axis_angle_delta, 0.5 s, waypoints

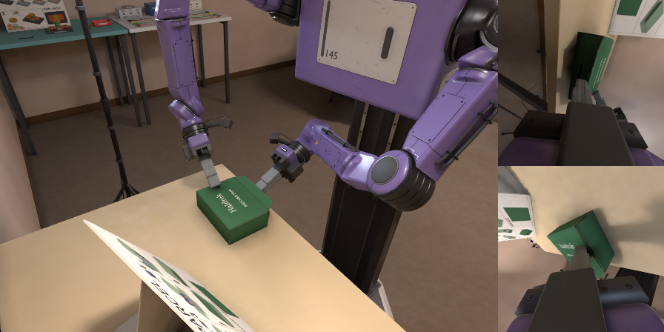R 375 -193 66, 13 70 -70, -45 -59 -67, 0. L 284 -113 47, 88 -10 -47, 46 -6 89, 0. Base. Camera 768 373 589, -55 -61 -57, -74 67 1

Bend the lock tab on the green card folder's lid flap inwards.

right position: 0.0 0.0 -0.6; rotation: -0.55 0.82 0.17 1.0
left position: -1.6 0.1 0.6; rotation: 0.11 0.99 0.00 5.6
base: 0.0 0.0 0.0
